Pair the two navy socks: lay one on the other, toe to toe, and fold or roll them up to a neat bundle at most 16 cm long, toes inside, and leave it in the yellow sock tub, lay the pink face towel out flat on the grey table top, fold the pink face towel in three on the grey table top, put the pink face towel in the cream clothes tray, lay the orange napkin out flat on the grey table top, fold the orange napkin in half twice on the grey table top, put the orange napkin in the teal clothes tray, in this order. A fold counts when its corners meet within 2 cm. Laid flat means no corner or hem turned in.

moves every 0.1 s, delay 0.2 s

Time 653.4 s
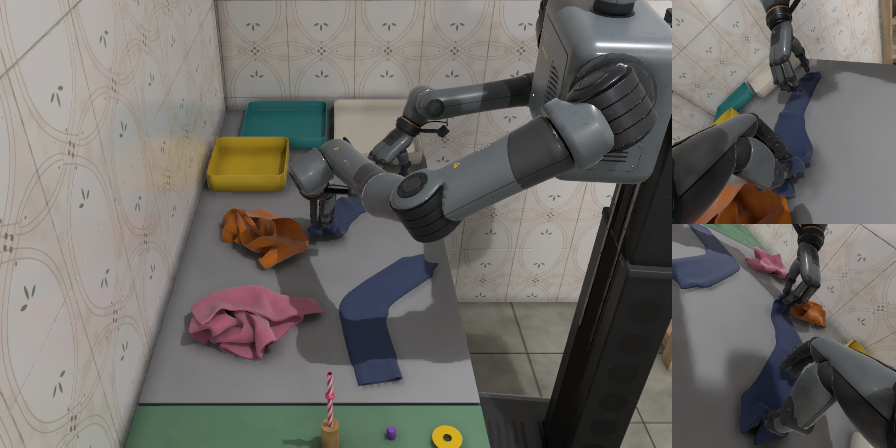C535 R531724601501600501413501450062t517507624i527586625m506586625r484586621e637658614 L492719554500600501488501401000t517459622i524446625m506446624r487452621e533645459

hold
hold
R500500499
R500501499
R500503500
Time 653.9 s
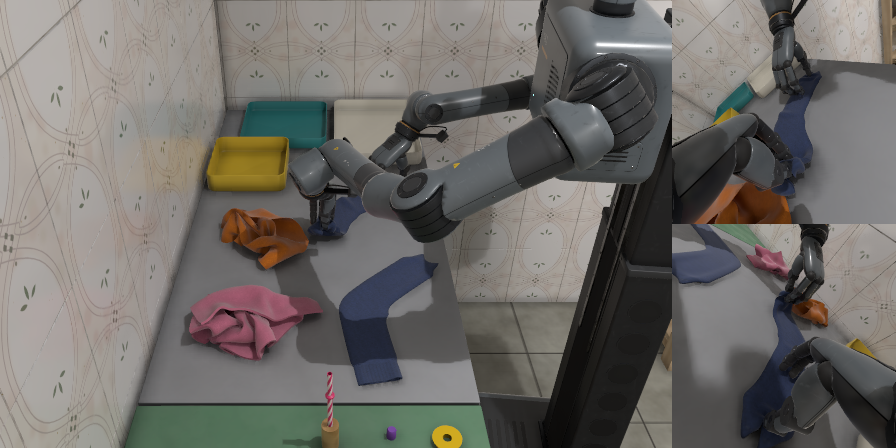C535 R530726601501600501413501450062t517507624i527586625m506586625r484586621e637658613 L492719554500600501488501401000t517459623i524446625m506446625r487453621e533645459

R500504500
R500503500
R500503500
R500503500
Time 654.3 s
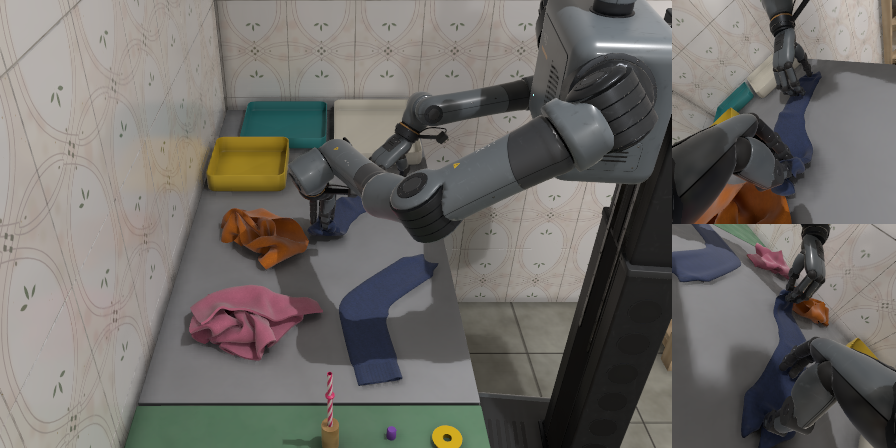C535 R530727601501600501413501450062t517507624i527586625m506586625r484586621e636659613 L492719554500600501488501401000t517459623i524446625m506446625r487453621e533645459

R500504500
hold
hold
R500503500t500504500i500499500m500497500r500497500
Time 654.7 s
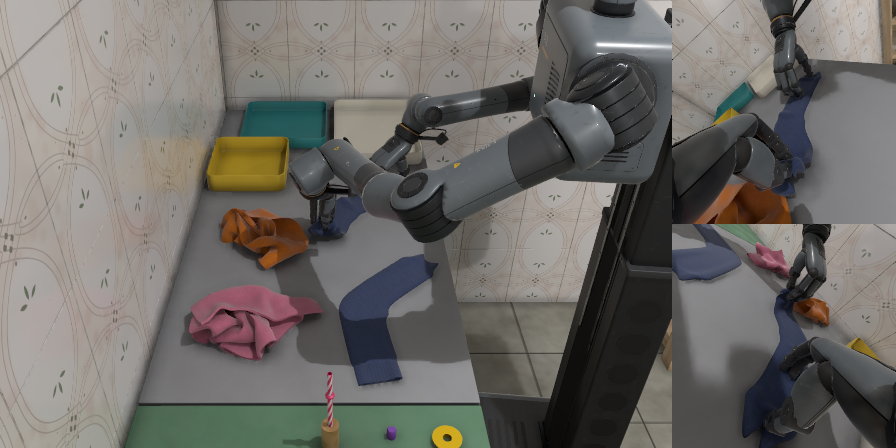C535 R530728601501600501413501450062t517507623i527586625m506586625r484586621e636659613 L493719554500600501488501401000t517459623i524446625m506446625r487453621e533645459

R499503499t500506500i500497500m500495500r500495500
R497503498
R497503498t500505500i500496500m500495500r500496500
R497503498t501500500i500500499m500500501r500497500
Rt501511499i500495499m500497499r500495500
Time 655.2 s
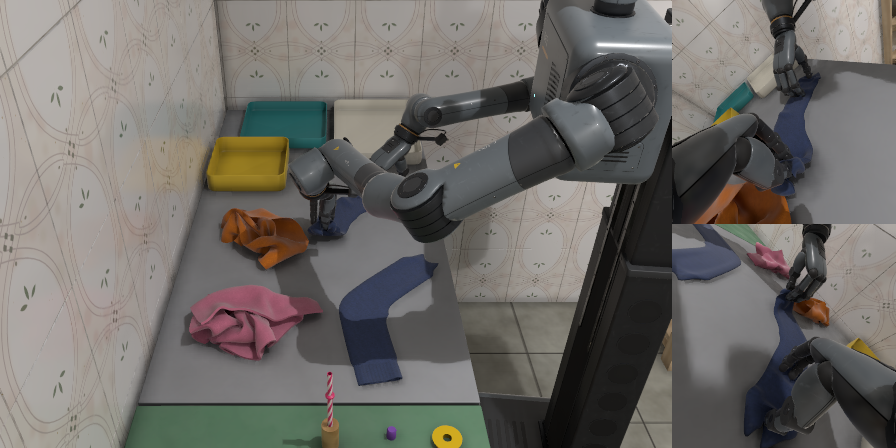C535 R529728600501600501413501450055t516510623i527583625m506581624r484581621e635660613 L493719554500600501488501401000t517459623i524446625m506446625r487453621e533645459

Rt502522497i499489499m500495499
Rt502526496i499487499m500493499r500496500
Rt501515498m500493500r500495500
Rt500504500m500494500r501493500
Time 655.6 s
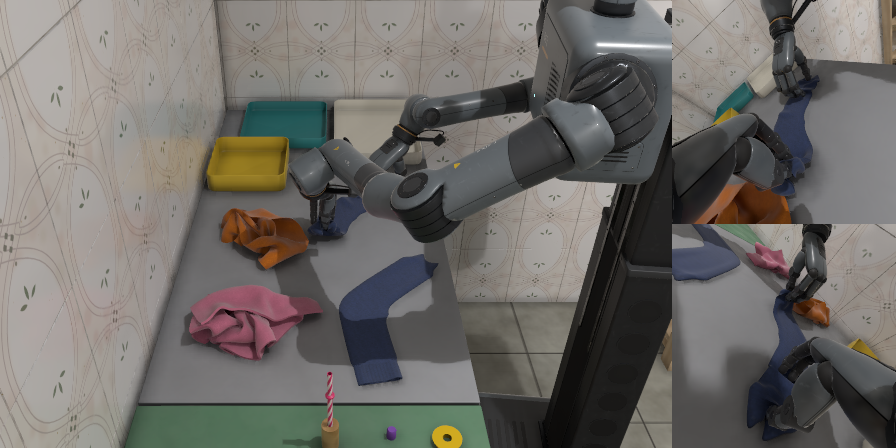C535 R529728600501600501413501450035t518524622i526575624m506577624r485576621e635660613 L493719554500600501488501401000t517459623i524446625m506446625r487453621e533645459

Rt499498501i500497500m500495500r501492500
R500503500t499497501r501494500
R499503500t499496502i500499501r500495500
R499503500m500499501
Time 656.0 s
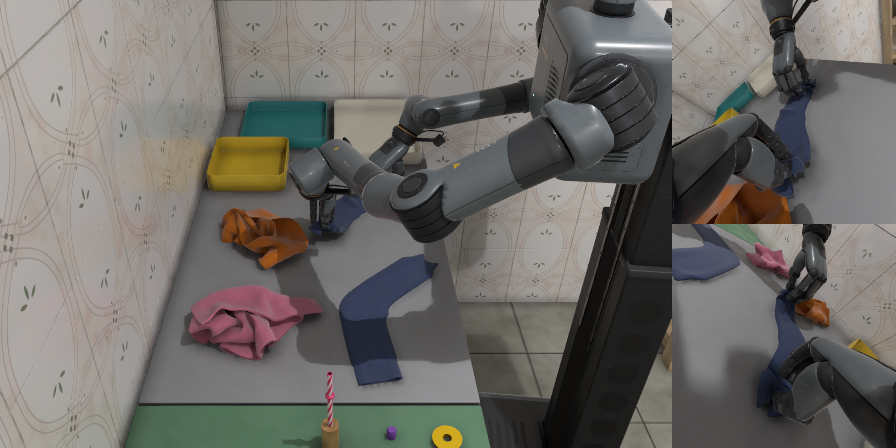C535 R528728600500600501413501450020t518533621i525568623m506569623r485569621e635660613 L493719554500600501488501401000t517459623i524446625m506446625r487453621e533645459

R499503500t500496501i500501501r500497500
R499503500m500499501r500497500
Rm500499501
hold
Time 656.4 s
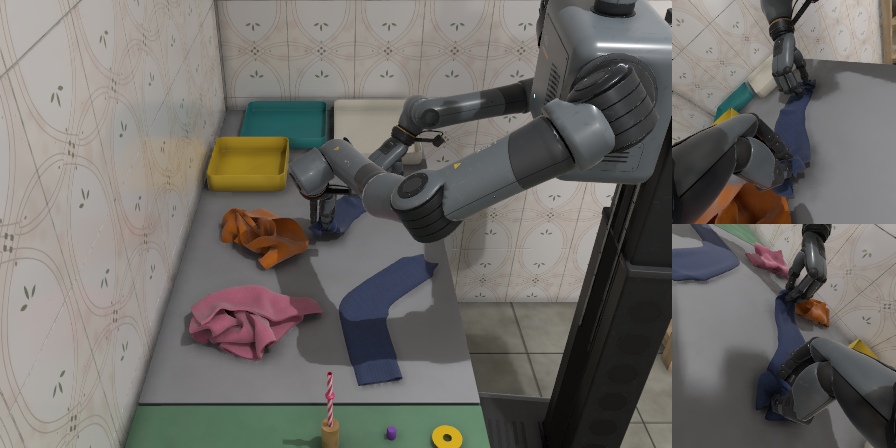C535 R528728599500600501413501450020t517529622i525566624m506567624r486564621e634660613 L493719554500600501488501401000t517459623i524446625m506446625r487453621e533645459

Rt499498501
hold
Rt500500501i500501500r500499500
R500504500t500508499i500497500m500498500
R499504500t501515496i499493499m500496499
R499503500t502519494i499490498m500494499r500499500
R499503500t501512496r500498500
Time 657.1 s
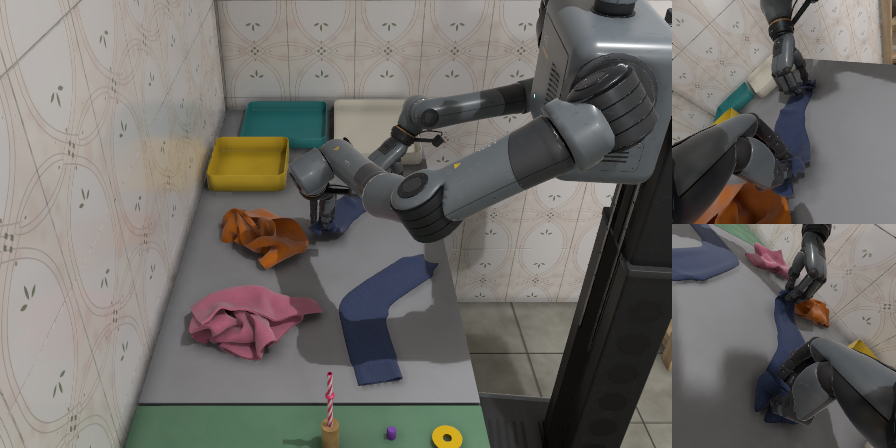C535 R527728599500600501413501450017t517531623i525564624m506564624r486562621e634661613 L493719554500600501488501401000t517459623i524446625m506446625r487453621e533645459

Rt500504499i500497499r500497500
Rt500500501i500499500r500497500
Rt500498501i500500501m500499500
Rt500497502i500501501m500500501r500498500
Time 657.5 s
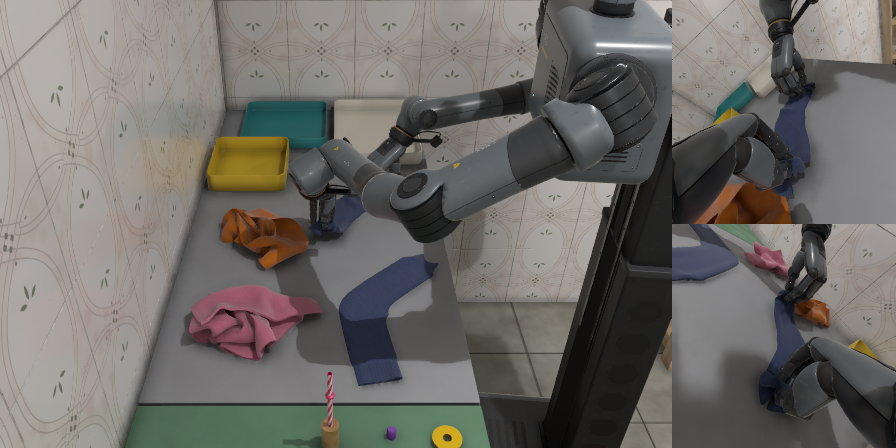C535 R527728599500600501413501450004t517540621i525559623m506561623r486560621e633661613 L493719554500600501488501401000t517459623i524446625m506446625r487453621e533645459

Rt500497501m500500501r500498500
R500503500t501506498i500497499m500497499
R499503499t502517494i499491497m500494498r500498500
R498504499t503523490i499487495m500492497
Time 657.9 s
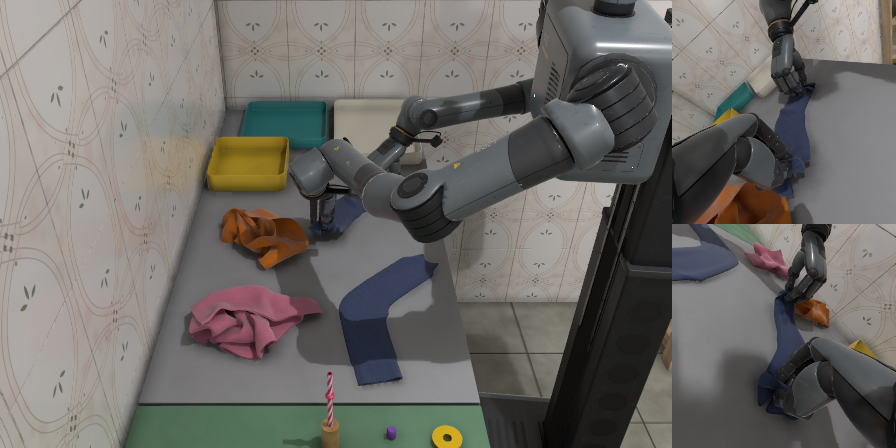C535 R527728599500600501413501450007t517537622i525559624m506560624r487557621e633661613 L493719554500600501488501401000t517459623i524446625m506446625r487453621e533645459

R498503499
R499503499t503522490
hold
Rt503522490i499487495m500492497r500499500
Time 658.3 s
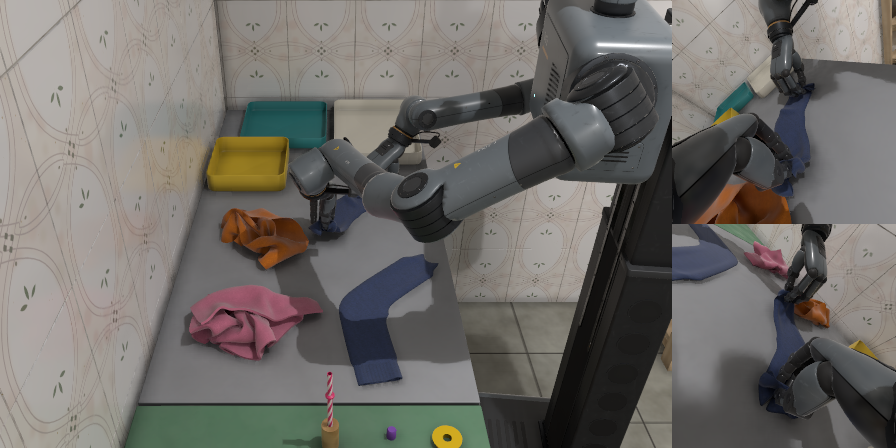C535 R526728598500600501413501450002t517539621i524558623m506558623r487556621e632661612 L493719554500600501488501401000t517459623i524446625m506446625r487453621e533645459

R500504500
hold
Rt503523490r500499500
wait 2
R499499502 L499499501
R498493504500500500500 L498498501
R496485507i499486495m500491497 L497496502
R496479508500501500500r500499500 L498495502
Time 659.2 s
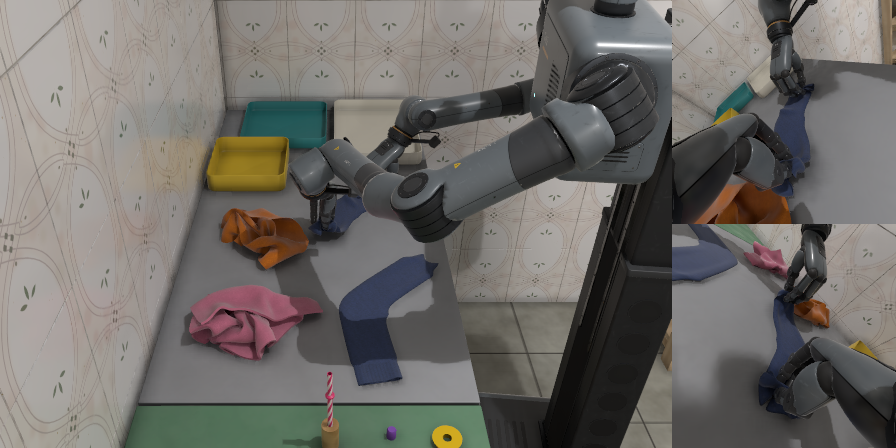C535 R525728599501600501413501450002t517540622i525558623m506558624r487554621e632661613 L492718554500600501488501401000t517459623i524446625m506446625r487453621e533645459

R495476507 L498493501499501500500
R494476504500501501500t503524489i499485494m500491496 L498491499
R492478500500499501500r500499500 L498490496500499500500
R493481494500497500500 L499489492500497500500
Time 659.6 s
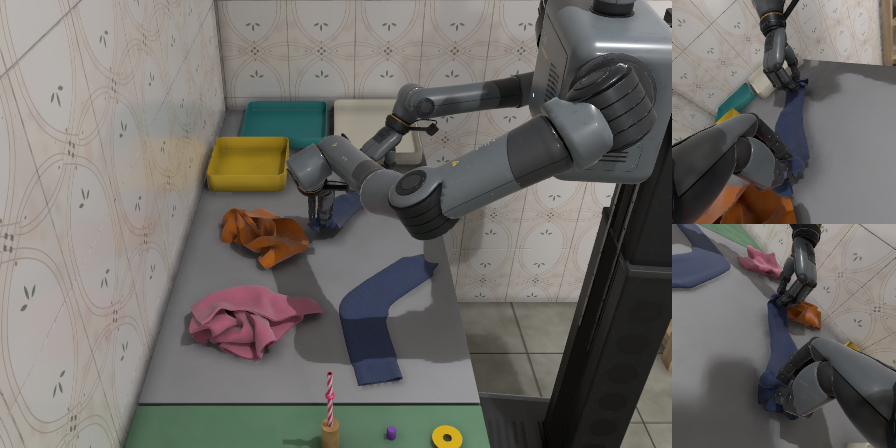C535 R523719601500600501413500451002t517539622i524558624m506558624r487553621e632659616 L491716555500600500487500401000t517459623i524446625m506446625r487453621e532643460

R493482485500497500500 L498488483500496500500
R493483478500497500500 L498487476500497500500
R493485472500497500500 L499486469500497500500e500492467
R493486468500496500500m500490496 L499486464500496500500
